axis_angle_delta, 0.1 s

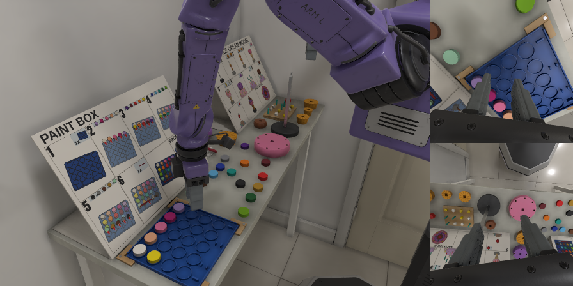R 384 -127 1089, 0 0 -100, -50 87 0, 60. L 365 391 848, 0 0 -100, -87 50 0, 34. Base. Camera -70 778 1335, 60 -63 -50, -73 -69 0

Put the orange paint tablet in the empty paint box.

right position: 0.0 0.0 0.0; rotation: 0.83 0.56 0.07 0.1
left position: 1.3 -5.3 0.1; rotation: -0.97 -0.23 -0.05 0.3
base: 0.0 0.0 0.0
